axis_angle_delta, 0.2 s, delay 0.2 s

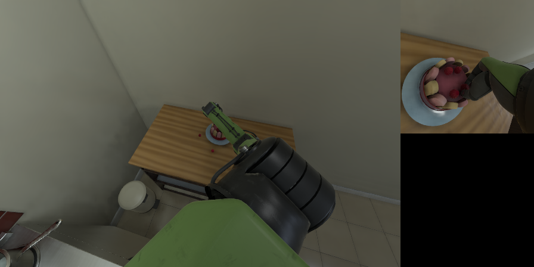R 386 -522 986, -19 10 -98, -29 -96 -5, 6, tips 15 32 125, 15 62 126, 7 44 72, -10 41 64. Base. Camera 102 -49 1689, 42 -40 -82, -68 -73 0

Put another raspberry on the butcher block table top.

position: -0.4 0.5 2.3; rotation: -0.66 0.30 -0.69 2.2; gripper: 0.0; thumb: 0.0 0.9 -0.2; index: 0.1 -1.0 -0.2; middle: 0.0 0.0 -0.4; ring: 0.0 0.1 -0.4
base: 0.0 0.0 0.0
